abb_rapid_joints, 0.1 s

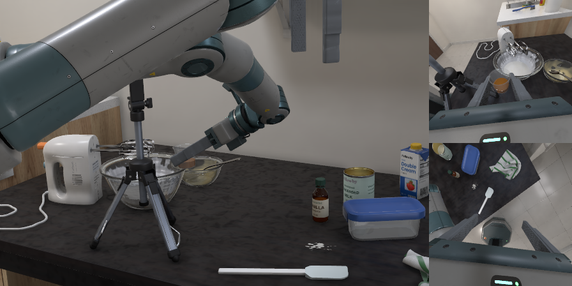R joints 115 1 -81 52 -75 111 -124, 665 27 461, 0 0 -100, 0 -100 0, 128. L joints 101 -14 131 76 5 75 119, 525 499 164, -67 52 -52, 61 79 0, 52. Torso joints 655. Camera 250 -1012 620, 22 94 -27, 97 -24 -4
T_ROB_R: MoveAbsJ [114.5,0.8,-81.5,52.0,-75.2,111.4,-124.2], vmax, fine, tool0;
T_ROB_R: g_MoveTo 128.0;
T_ROB_L: MoveAbsJ [101.4,-14.4,130.5,76.1,5.0,74.6,119.0], vmax, fine, tool0;
T_ROB_L: g_MoveTo 51.7;
Set_torso [654.6];

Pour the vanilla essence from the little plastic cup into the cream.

T_ROB_L: MoveAbsJ [103.2,-10.6,130.1,75.9,6.7,72.7,117.0], vmax, fine, tool0;
T_ROB_L: g_MoveTo 49.8;
